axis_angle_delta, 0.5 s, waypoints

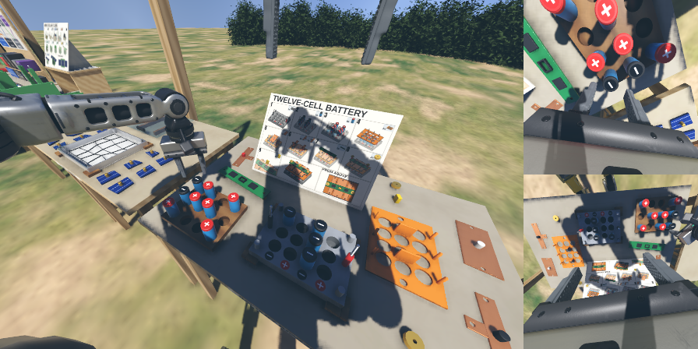R 403 4 435, 0 0 -100, 16 99 0, 110. L 494 314 107, 0 0 -100, -45 89 0, 50. Base. Head 12 41. Camera 123 17 459, 74 16 -65, 21 -98 0

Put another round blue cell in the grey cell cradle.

right position: 0.0 0.0 0.0
left position: 0.0 0.0 -4.3; rotation: 0.90 -0.32 0.30 0.2
base: 0.0 0.0 0.0
